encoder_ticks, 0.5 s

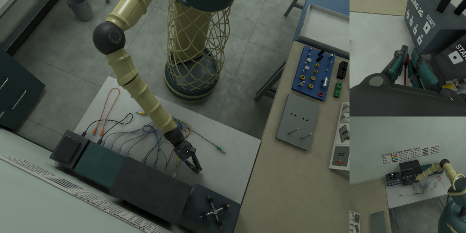R joints 92 52 44 83 -42 11 146, 925 -421 64, 78 27 -56, 32 -95 0, 13. Torso joints 834. Base. Camera 983 -580 1175, -30 13 -95, 34 94 2
3098,2636,2554,2993,1569,2175,3709,13,834,0,0,2048

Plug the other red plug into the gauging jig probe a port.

3211,2481,2369,3056,1870,2388,3681,7,831,0,0,2048
